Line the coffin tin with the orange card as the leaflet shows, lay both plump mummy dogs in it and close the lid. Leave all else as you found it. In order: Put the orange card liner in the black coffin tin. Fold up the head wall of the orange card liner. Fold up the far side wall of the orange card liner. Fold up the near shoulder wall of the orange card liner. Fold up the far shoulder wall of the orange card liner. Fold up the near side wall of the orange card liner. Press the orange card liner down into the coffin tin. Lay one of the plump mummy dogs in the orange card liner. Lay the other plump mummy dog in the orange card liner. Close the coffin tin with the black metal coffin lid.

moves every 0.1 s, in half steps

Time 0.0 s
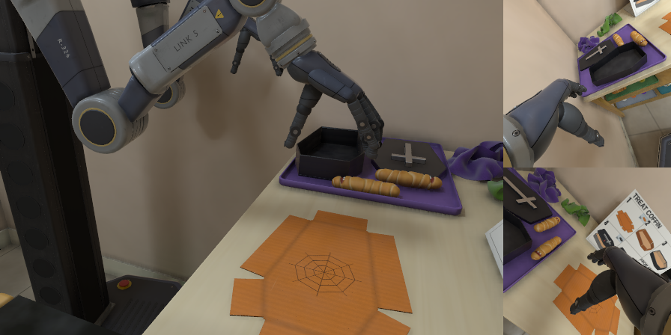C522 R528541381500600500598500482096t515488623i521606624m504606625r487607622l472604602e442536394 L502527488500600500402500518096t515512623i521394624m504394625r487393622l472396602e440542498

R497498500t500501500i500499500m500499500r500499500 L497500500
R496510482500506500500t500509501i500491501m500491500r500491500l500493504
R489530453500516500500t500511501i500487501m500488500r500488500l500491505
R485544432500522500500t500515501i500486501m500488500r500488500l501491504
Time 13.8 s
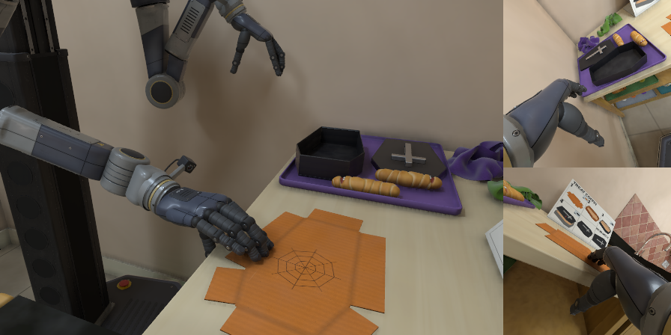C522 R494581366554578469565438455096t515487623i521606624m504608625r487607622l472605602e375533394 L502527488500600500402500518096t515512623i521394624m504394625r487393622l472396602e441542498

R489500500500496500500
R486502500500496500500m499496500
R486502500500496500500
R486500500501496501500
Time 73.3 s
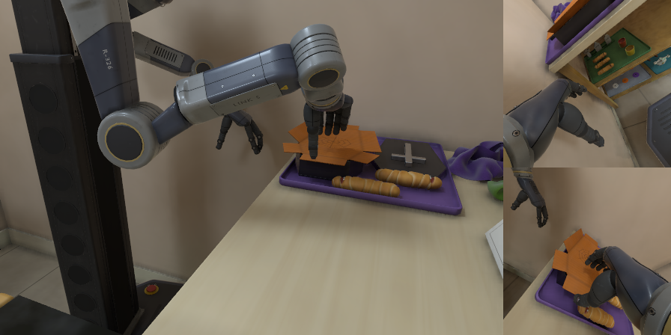C522 R532552419510596526535472589069t515505624i521588625m504589625r488589622l473587610e452541389 L490584501500600500404500527096t515512623i521394624m504394625r487393622l472396602e393508504

R496518493508502497500
R500524500507500496500
R500524503506500497500
R500524503507500498500
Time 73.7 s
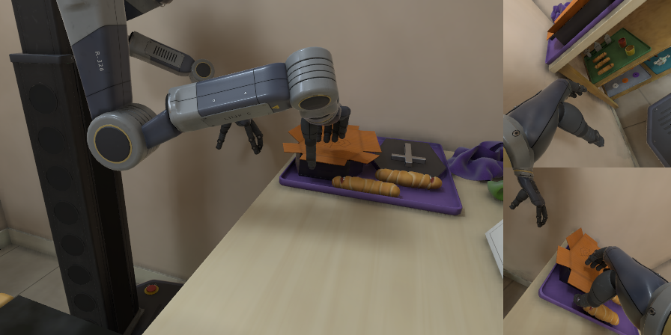C522 R531556419512594531534466588069t515505624i521588625m504589625r488589622l473587610e449542390 L490584501500600500404500527096t515512623i521394624m504394625r487393622l472396602e393508504

R499522501507500498500
R499514504504500499500
R500504508
R502502510
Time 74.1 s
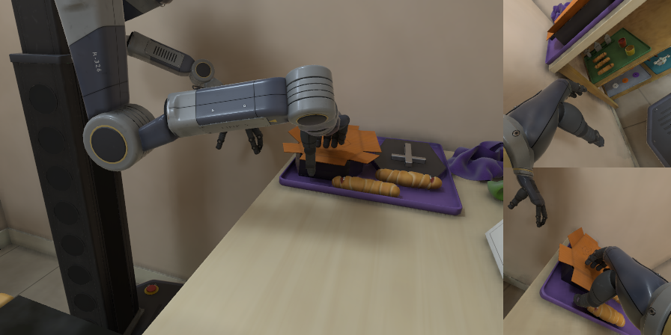C522 R532560420513593535534463586069t515505624i521588625m504589625r488589622l473587610e447542390 L490584501500600500404500527096t515512623i521394624m504394625r487393622l472396602e393508504

R503502508
R503502508
R503502508
hold
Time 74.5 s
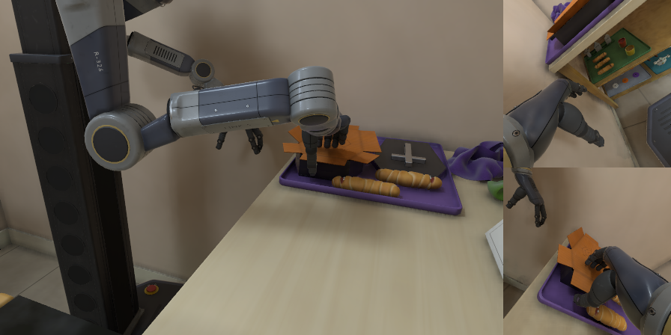C522 R533561422513593535534463586069t515505624i521588625m504589625r488589622l473587610e448542390 L490584501500600500404500527096t515512623i521394624m504394625r487393622l472396602e393508504

R499500501
hold
hold
R499500501t500503500i500499500m500499500r500496500l499500499
R499500504t500510500i500495500m500497500
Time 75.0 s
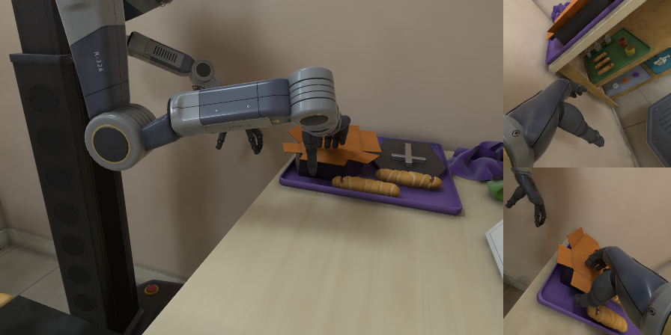C522 R533561422513593535534463586067t515506624i521588625m504589625r488588622l473585610e448542390 L490584501500600500404500527096t515512623i521394624m504394625r487393622l472396602e393508504

R499502504t500503500i500498500m500499500
R499502504t500511500i500494500m500496500
R499502507500500497500t500498500i500499500m500498500
R499504507
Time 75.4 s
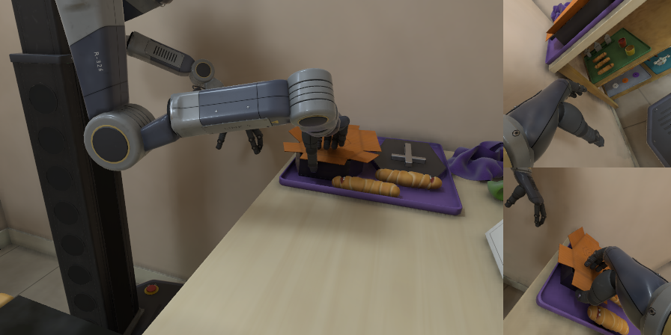C522 R533561424514593535534463586056t515513624i521583625m504585625r488586622l473584611e447542390 L490584501500600500404500527096t515512623i521394624m504394625r487393622l472396602e393508504

R500504506i500502500
R500504503
Rm500500501
hold
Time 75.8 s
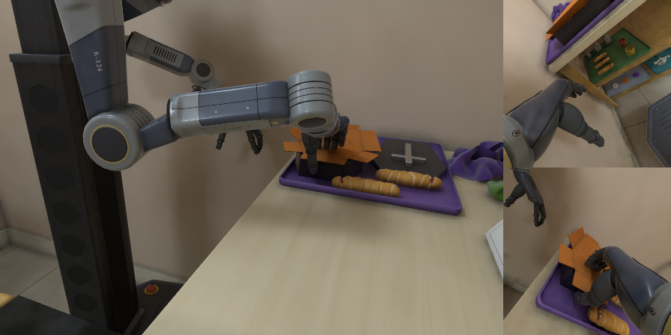C522 R533562424515592535534462586060t515509624i521585625m504585625r488586622l473584611e447542390 L490584501500600500404500527096t515512623i521394624m504394625r487393622l472396602e393508504

R499502501496500501500
R500500503489500506500
R500498503485500507500
R499500504482500507500
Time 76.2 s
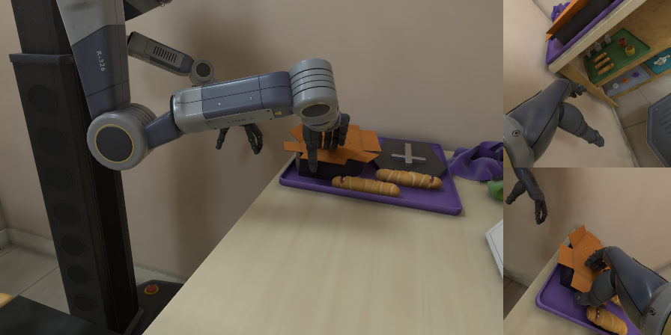C522 R533561424512595528535470589060t515509624i521585625m504585625r488586622l473584611e449542390 L490584501500600500404500527096t515512623i521394624m504394625r487393622l472396602e393508504

R500500506482500507500
R501500504482500507500
R500500503480500509500
R500502503480500509500m500499501
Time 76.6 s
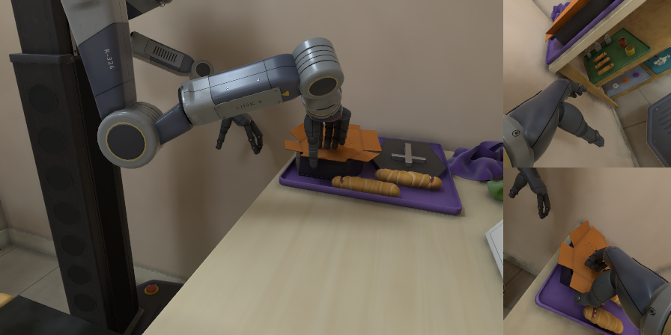C522 R534560425507598516536483592061t515509624i521585625m504586625r488586622l473584611e452541390 L490584501500600500404500527096t515512623i521394624m504394625r487393622l472396602e393508504

R499502504480500509500
R499502504482500510500
R499502504482500510500m500498501
R499504504480500509500
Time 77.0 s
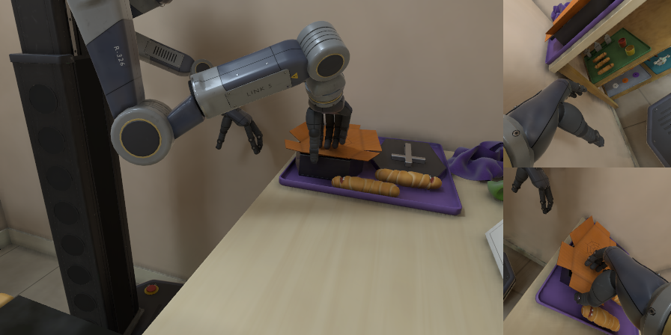C522 R534558425502600504537495593061t515509624i521585625m504585625r488586622l473584611e457540390 L490584501500600500404500527096t515512623i521394624m504394625r487393622l472396602e393508504

R500504503480500509500
R500504503480500509500
R499504501485500507500
hold
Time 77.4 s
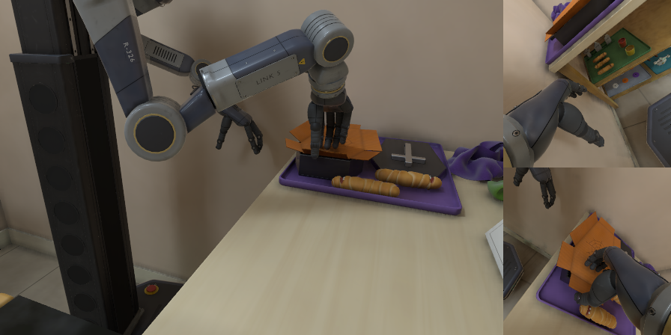C522 R534557426499600494537506593061t515509624i521584625m504584625r488586622l473584611e461539391 L490584501500600500404500527096t515512623i521394624m504394625r487393622l472396602e393508504

Rm500499501
hold
Rt499501500
R499506501490502507500i500491500m500491500r500492500l499499499
R500502506480502512500i500488500m500488500r500488500l499495498
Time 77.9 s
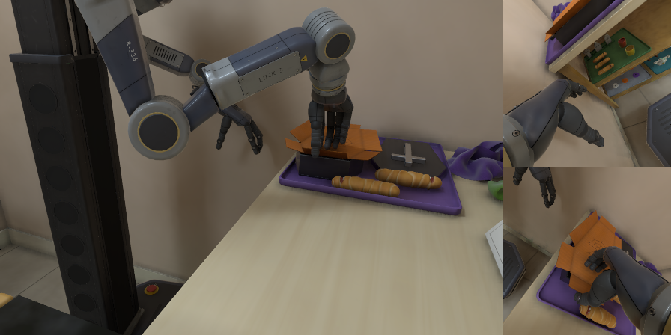C522 R534557426496599490537510592058t515508624i521581625m504582625r488582622l473582611e463538391 L490584501500600500404500527096t515512623i521394624m504394625r487393622l472396602e393508504

R502500510475502514500i500488500m500488500r500488500
R502502510475502512500t501500500i500488500m500488500r500488500l500498498
R503502508477500509500i500488500m500490500r500489500l500494499
R502502507480500509500t501506500i500499500m500501500r500496500l500492500
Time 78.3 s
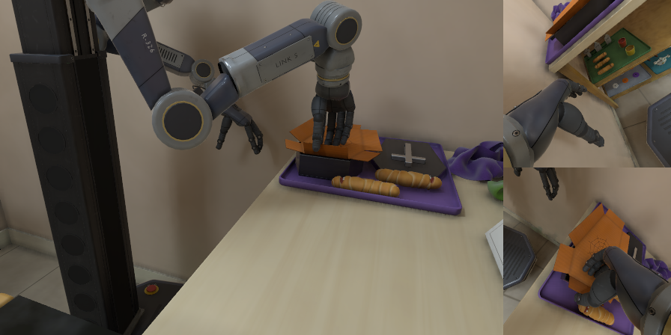C522 R535557428489596474536528589044t515507624i521567625m504566625r488567622l473576609e470535393 L490584501500600500404500527096t515512623i521394624m504394625r487393622l472396602e393508504

R502502507485500507500t501516499i500499499m500502499l500493500
R502502507487500504500t501525497i500497498m500501498
R500502508489500503500t501523497
R500500508489500503500t501520496i500490498m500492499r500498500l500497500
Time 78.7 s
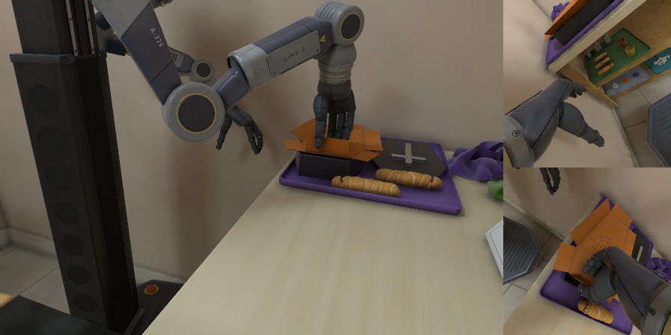C522 R535557429485593465535538586021t516530622i521564623m504567623r488568622l472571609e474533395 L490584501500600500404500527096t515512623i521394624m504394625r487393622l472396602e393508504

R500502508490500504500t501513497i500491499m500492500r500492500l500492500
R503502508490500504500t501509498i500491499m500491500r500496500l500496500
R503502506490500504500t500507498i499492498m500493499r500491500l500491500
R502502507489500503500t500507498i499492498m500494499r500492500l500492500
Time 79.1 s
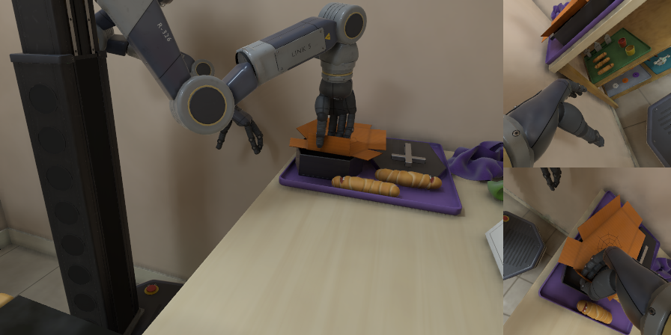C522 R536557431482589458534545582003t516539620i521556623m504557623r487560622l472563609e478530396 L490584501500600500404500527096t515512623i521394624m504394625r487393622l472396602e393508504

R502502507487500504500i499493499m500495500r500492500l500491500
R502504507489500506500t500503500i500496500r500495499
R500504506492500503500t500499501i500497500m500499501r500496499l501496500
Rt500497501i501498500m500500501r500496500l500496500
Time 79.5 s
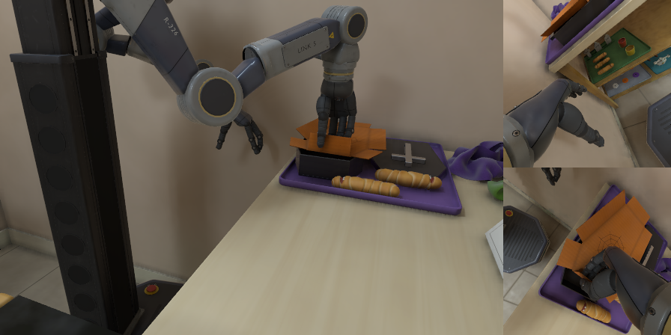C522 R537558432479585452533553579001t516537622i520553624m504552623r487553621l472555609e481528399 L490584501500600500404500527096t515512623i521394624m504394625r487393622l472396602e393508504

Rt500497502i500499501m500501502r500496500l500496500
Rt499497501r500497500
Ri500500501r500498500l500498500
Rt500499501m500499501r500498500l500498500
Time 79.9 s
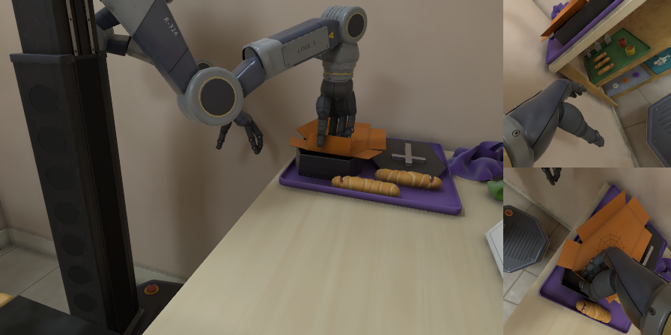C522 R537558432480585452533552579004t515533623i521553625m504552624r487549622l472551609e481528399 L490584501500600500404500527096t515512623i521394624m504394625r487393622l472396602e393508504

Rt500499501r500498500
Rt500499501
Ri500499500r500498500l501499500
R499498499499500501500t500505499i500497500m500499500r500499500
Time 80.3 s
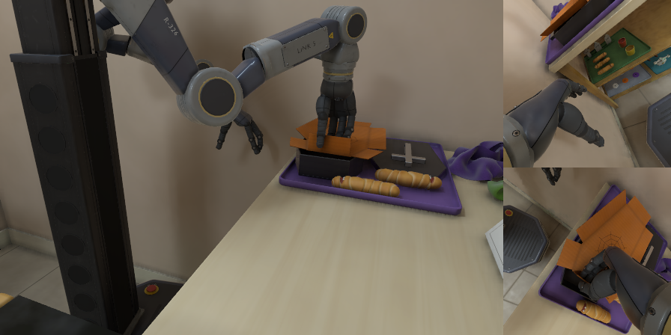C522 R537558432479585452533553579005t515531624i521553625m504551625r487547622l472550610e481528399 L490584501500600500404500527096t515512623i521394624m504394625r487393622l472396602e393508504

R499498499496500501500t501510497i500495498m500498499
R499498499494500503500t501514496i500493498m500497499
R497498500493500504500i499494497m500497498
R497498500492500503500i499493498m501496499r501498499
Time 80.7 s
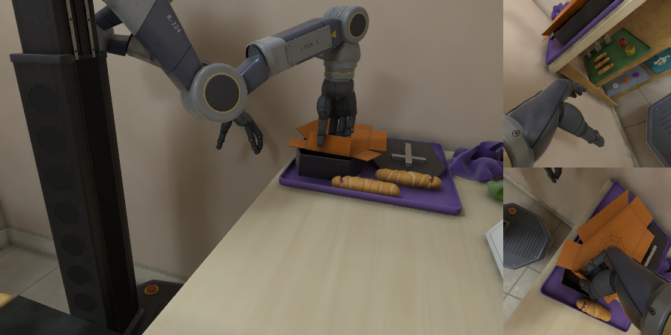C522 R537557432477582448531557576000t516537623i521551625m504549624r487547622l473549609e482527400 L490584501500600500404500527096t515512623i521394624m504394625r487393622l472396602e393508504

R497496500493500502500i499492497r501497499
R499496501496500501500t501510497
hold
Rt501511497m500497499r500499499
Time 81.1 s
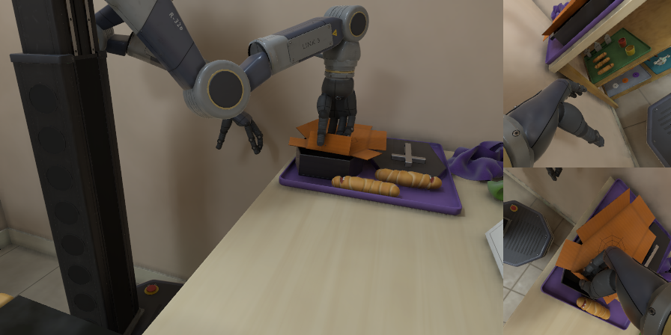C522 R537557432477581446531559574000t516536623i521550625m505548625r488546622l473549609e484525401 L490584501500600500404500527096t515512623i521394624m504394625r487393622l472396602e393508504

hold
hold
hold
Rt501512496i499492497m500496498
hold
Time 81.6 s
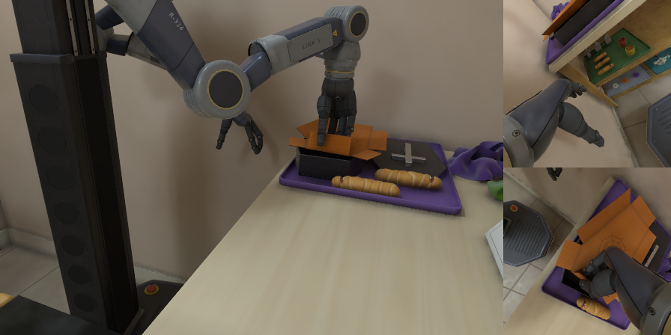C522 R537557432477581446531559575000t516536624i521550625m504548625r488546621l473549609e484525400 L490584501500600500404500527096t515512623i521394624m504394625r487393622l472396602e393508504

hold
hold
R496498493499496499500
R493498487500494500500
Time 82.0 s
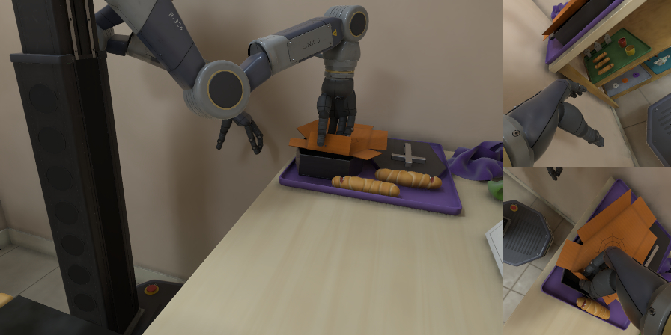C522 R536557432477580445530559575000t516536624i520550625m504548625r488546621l473549609e483526400 L490584501500600500404500527096t515512623i521394624m504394625r487393622l472396602e393508504

R491500486500494500500
R491500489500494500500
R491498489500494500500
R491498489500494500500
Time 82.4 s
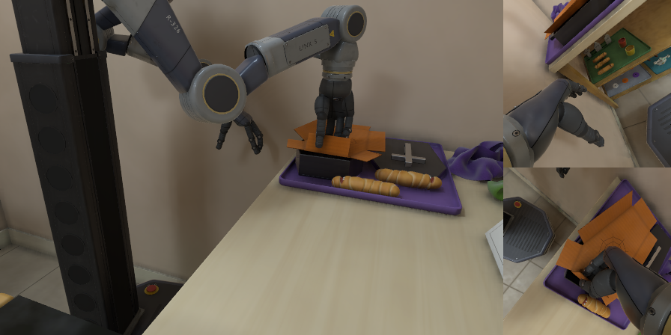C522 R535557429480581444526559576000t516536624i520550625m504548625r488546621l473549609e482527399 L490584501500600500404500527096t515512623i521394624m504394625r487393622l472396602e393508504

R493498487500494500500
R493498487499492501500
R493500487499492501500
R491500489500494500500
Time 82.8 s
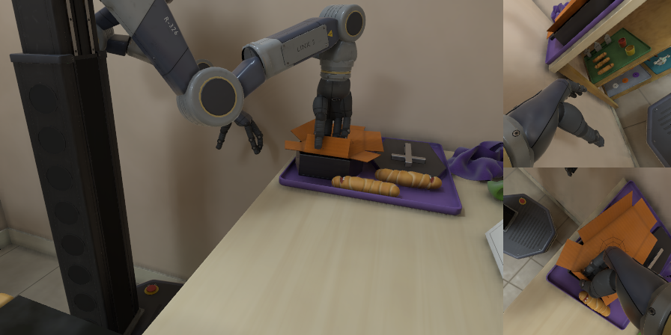C522 R534557427482580443522560577000t516536624i520550625m504548625r488546621l473549609e481528397 L490584501500600500404500527096t515512623i521394624m504394625r487393622l472396602e393508504

R491500489500494500500
R491498489500494500500
hold
R497500497
